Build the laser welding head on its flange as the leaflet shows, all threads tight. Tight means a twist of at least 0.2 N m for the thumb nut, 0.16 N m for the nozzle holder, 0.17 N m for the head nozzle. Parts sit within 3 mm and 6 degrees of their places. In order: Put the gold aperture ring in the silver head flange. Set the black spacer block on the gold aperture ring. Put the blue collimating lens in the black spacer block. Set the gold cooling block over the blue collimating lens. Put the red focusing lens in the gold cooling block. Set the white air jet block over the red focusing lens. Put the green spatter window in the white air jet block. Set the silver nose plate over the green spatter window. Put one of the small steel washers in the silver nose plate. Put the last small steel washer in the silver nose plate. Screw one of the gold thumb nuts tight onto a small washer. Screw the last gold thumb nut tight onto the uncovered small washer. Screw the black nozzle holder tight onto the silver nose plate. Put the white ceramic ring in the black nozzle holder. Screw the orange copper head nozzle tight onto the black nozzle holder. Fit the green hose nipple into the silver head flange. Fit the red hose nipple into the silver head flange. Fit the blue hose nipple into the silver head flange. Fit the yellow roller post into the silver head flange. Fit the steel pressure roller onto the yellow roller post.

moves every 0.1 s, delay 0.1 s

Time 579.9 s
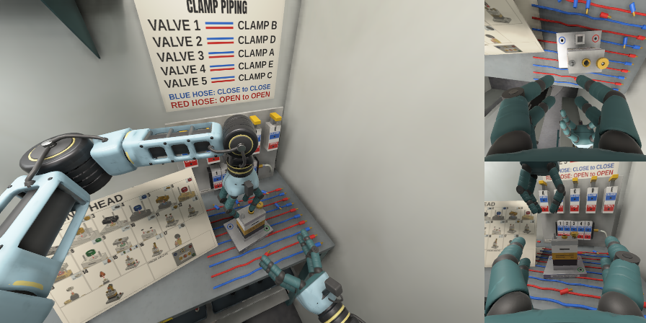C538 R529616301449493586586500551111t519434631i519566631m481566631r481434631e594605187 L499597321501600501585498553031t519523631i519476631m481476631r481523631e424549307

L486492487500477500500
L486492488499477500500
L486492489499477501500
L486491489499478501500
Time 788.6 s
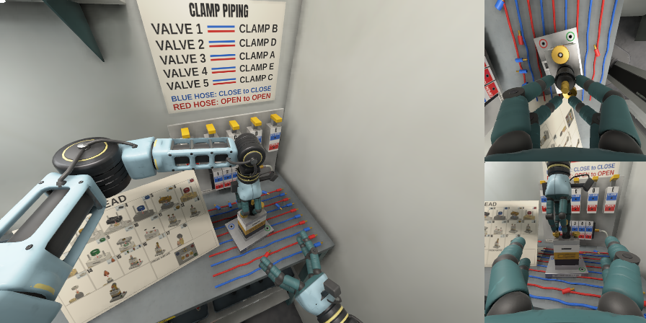C538 R529618301449493586586500551111t519434631i519566631m481566631r481434631e593605187 L504614333500600500531500405028t519522631i519477631m481489631r481511631e432553309

Lm500505500r500495500
Lm500505500r500495500
Lt500497499i500504499m500503498r500497498
Lt500491498i500512497m500510495r500490495
Lt500486495i500519493m500517490r500483490
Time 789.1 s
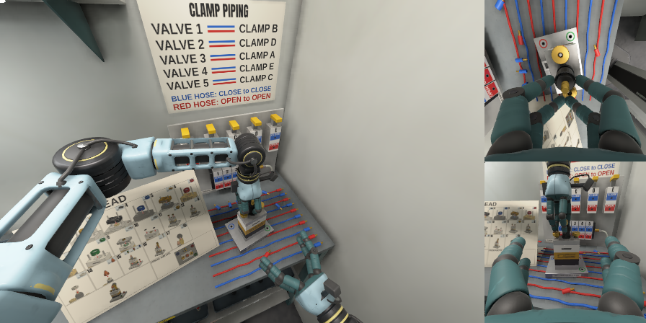C538 R529618301449493586586500551111t519434631i519566631m481566631r481434631e593605187 L504614333500600500531500405027t519521631i519478630m481493631r481507631e433553309

Lt500486495i500520493m500518490r500482490
Lt500486495m500518490r500482490
Li500520493r500482490
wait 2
L499499500500503499500
L499499501500509499500
L499499501500514500500
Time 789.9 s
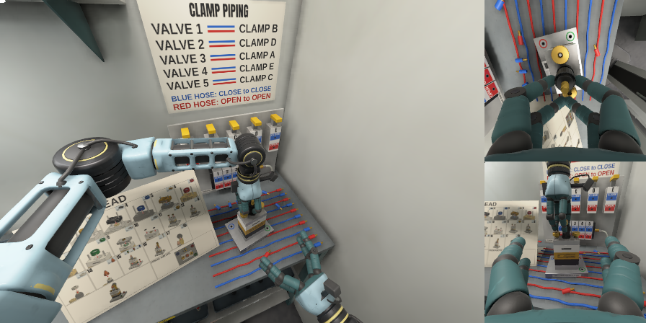C538 R529618301449493586586500551111t519434631i519566631m481566631r481434631e593605187 L504614333500600500530500404023t519519631i519480630m481495630r481505630e432553309

L499499502500517500500
L500499502500515500500
L500499501
hold
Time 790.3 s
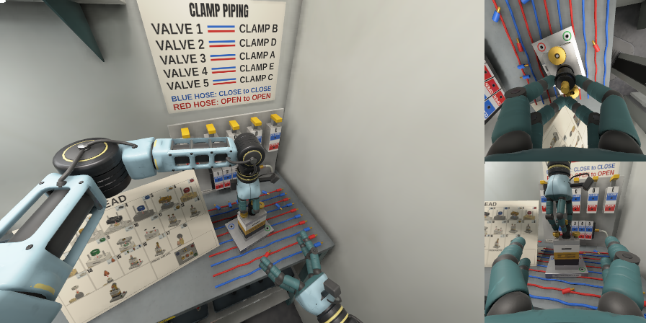C538 R529618301449493586586500551111t519434631i519566631m481566631r481434631e593605187 L504614334500600500514499401023t520519631i519480630m481495630r481505630e433553309

hold
hold
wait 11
L499499500500506500500
L499499501500511500500t499486495i501520492
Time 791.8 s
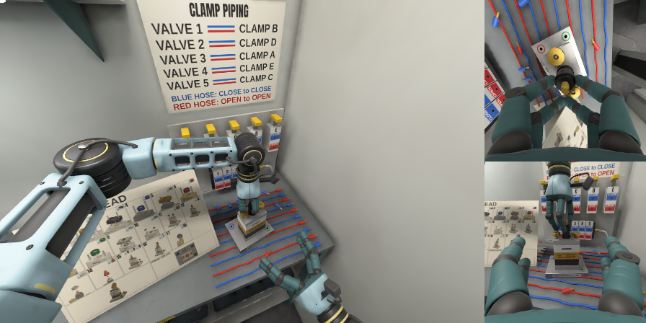C538 R529618301449493586586500551111t519434631i519566631m481566631r481434631e593605187 L504614334500600500512500401023t520519631i519480630m481495630r481505630e433553309

L499499502500515500500i501520492
L499499502500515500500i501520492
L499499501500511500500i501520492
L499499500500507500500i502520492
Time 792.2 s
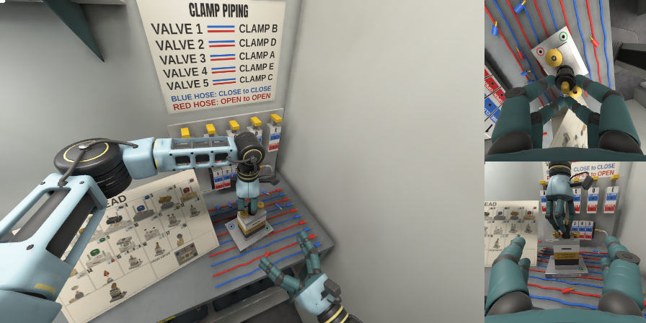C538 R529618301449493586586500551111t519434631i519566631m481566631r481434631e593605187 L504614335500600499498499400023t520520631i519480630m481495630r481505630e433553309

Li502520492
Li502520492
Li502520492
Li502520492
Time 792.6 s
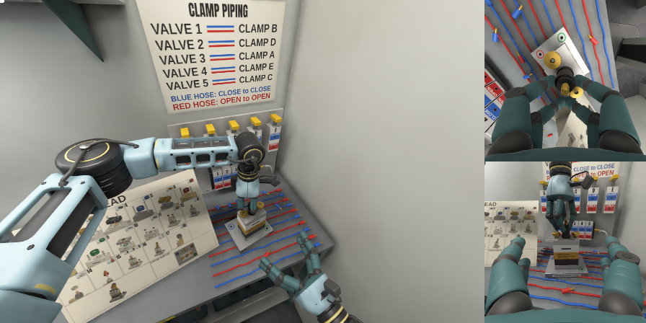C538 R529618301449493586586500551111t519434631i519566631m481566631r481434631e593605187 L504614335500600499494499400023t520519631i519480630m481495630r481505630e433553309

Li502520492
Li502520492
Li502520492
Li502520492
Li502520492
Li502520492
Li502520492
Li502520492
Li503520492
Li503520492
L498499499i503520492
Li503520492
Li503520492
Li503520492
Lt499487496i503519493m500517491r500483491
Lt499494498i501509497m500508496r500492496
Lt500501500i500499500m500499500r500501500
Lt500502500i500498500m500498500r500502500
Lt500504500i500496500m500496500r500504500
L499500499t500510500i500490500m500483500r500517500
Lt499511500i500490500m500482501r500518501
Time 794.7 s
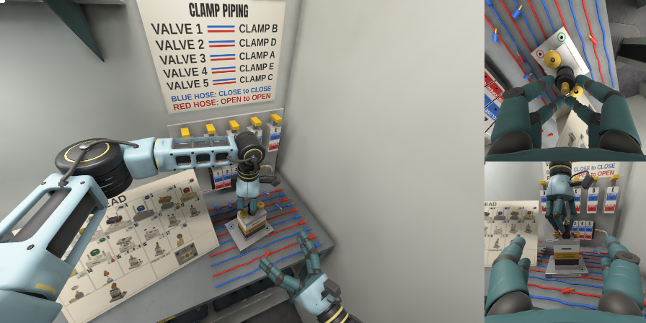C538 R529618301449493586586500551111t519434631i519566631m481566631r481434631e593605187 L504614335500600499494499400033t520525631i519475631m481489630r481511630e433553309

L500500499t499504500i500495500m500484501r500515501
Lt499498500i500502500r500508500
L499499498500495500500r500504500
L497499497500488500500
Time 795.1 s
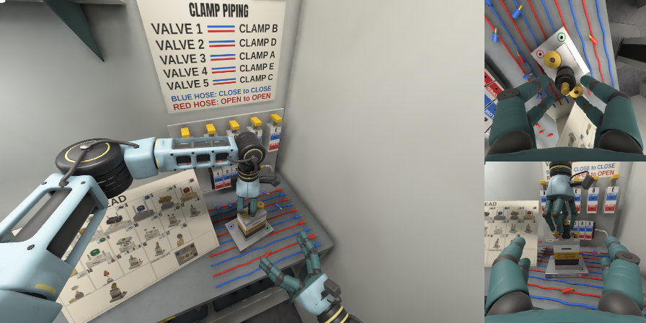C538 R529618301449493586586500551111t519434631i519566631m481566631r481434631e593605187 L504614335500600499495499400040t519528631i519472631m481474631r481526631e433553309

L497499496500481500500
L497499496500477500500
L498500496500480500500
L499500497500487500500
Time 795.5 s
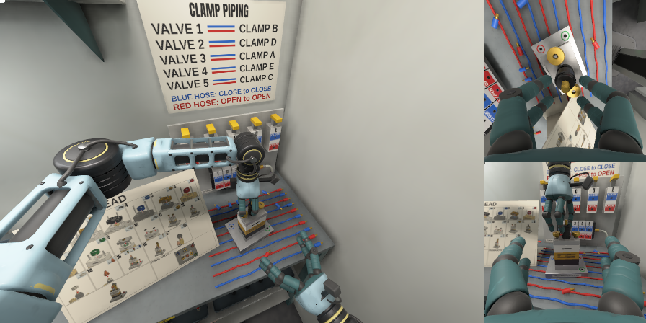C538 R529618301449493586586500551111t519434631i519566631m481566631r481434631e593605187 L504614334500600499516499401038t518527631i519473631m481473631r481527631e432553309

L499500498
hold
hold
hold
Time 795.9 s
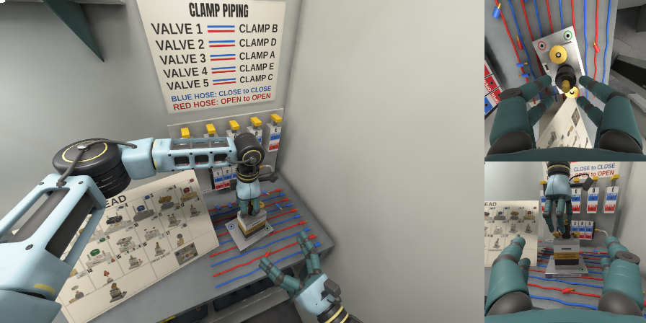C538 R529618301449493586586500551111t519434631i519566631m481566631r481434631e593605187 L504614334500600499521499402038t518527631i519473631m481473631r481527631e432553309

Lt500495500i500504500m500505500r500495500
hold
Lt500495500i500504500m500505500
Lt500495500i500504500m500505500r500495500
Lt500495500i500504500m500505500r500495500
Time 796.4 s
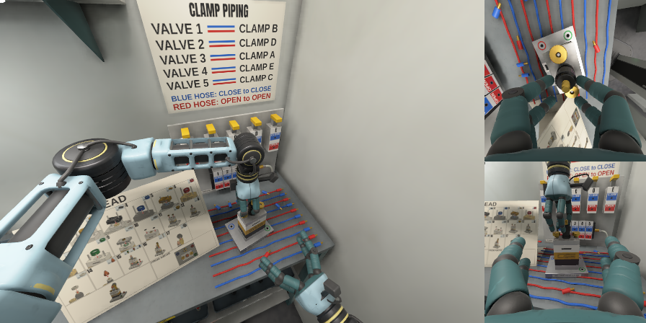C538 R529618301449493586586500551111t519434631i519566631m481566631r481434631e593605187 L504614334500600499521499402028t518522631i519477631m481479631r481522631e432553309

Lt500501500i500504500m500505500
Li500499500m500505500r500495500
Lm500505500r500495500
Lm500505500
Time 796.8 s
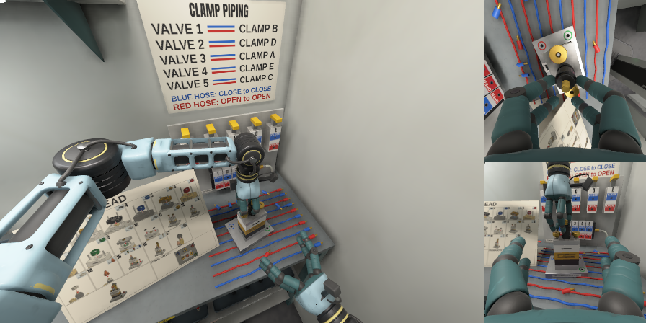C538 R529618301449493586586500551111t519434631i519566631m481566631r481434631e593605187 L504614334500600499521499402029t518523631i519478631m481484631r481516631e432553309

Lm500505500r500495500
Lm500505500r500495500
Lm500505500
Lm500505500r500495500
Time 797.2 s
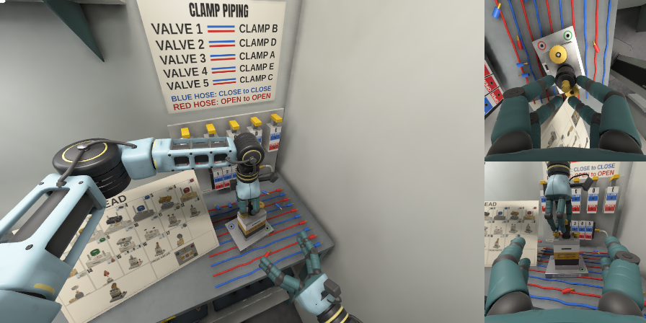C538 R529618301449493586586500551111t519434631i519566631m481566631r481434631e593605187 L504614334500600499521499402029t518523631i519477631m481490631r481511631e432553309

Lm500505500r500495500
Lm500505500r500495500
Lt500499500i500501500m500502499r500499500
Lt500490497i500514496m500513493r500487493
Lt500495500i500504500m500502499r500497499
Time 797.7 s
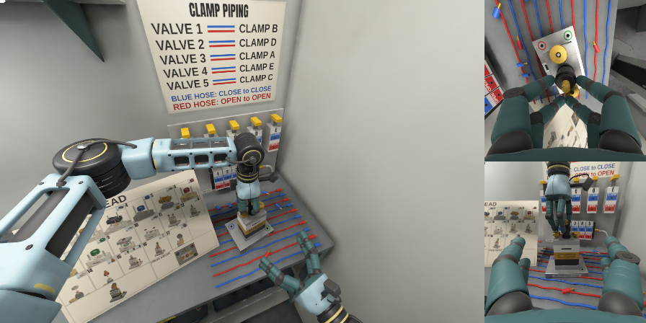C538 R529618301449493586586500551111t519434631i519566631m481566631r481434631e593605187 L504614334500600499521499402028t518523631i519478631m481494631r481507631e432553309

Lt500499500i500501500m500502499
Lt500491497i500513496m500514493r500486493
Lt500483493i500525489m500525485r500475485
Lt500479491i500531485m500530480r500470480
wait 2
L499499500500505500500
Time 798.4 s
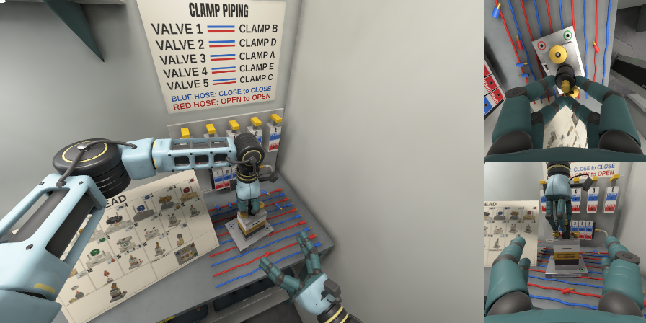C538 R529618301449493586586500551111t519434631i519566631m481566631r481434631e593605187 L504614334500600499521499402023t518519630i519481630m481496630r481505630e432553309

L499499501500511500500
L499499502500516500500
L499499502500517500500
L499499502500513499500
